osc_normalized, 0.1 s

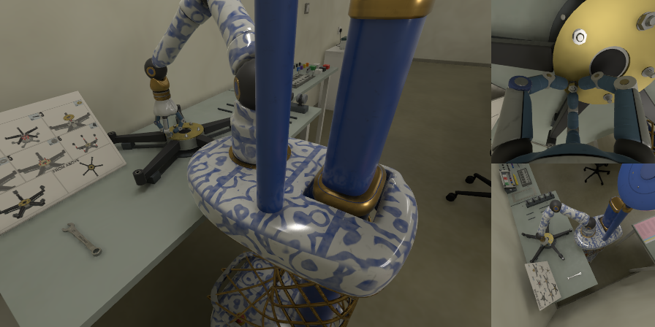R 532 -79 853, 0 -1 -100, -98 -22 0, 19, tips 0 -18 132, 15 9 133, -15 9 132. Base. Camera -230 452 1296, 49 -66 -56, -82 -58 -3

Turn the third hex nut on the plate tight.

[-0.003, 0.000, -0.001, 0.000, 0.000, 0.000, 0.86, 0.000, 0.000, 0.000, 0.000, 0.000, 0.000, 0.000, 0.000, 0.000, 0.000, 0.000, 0.000]
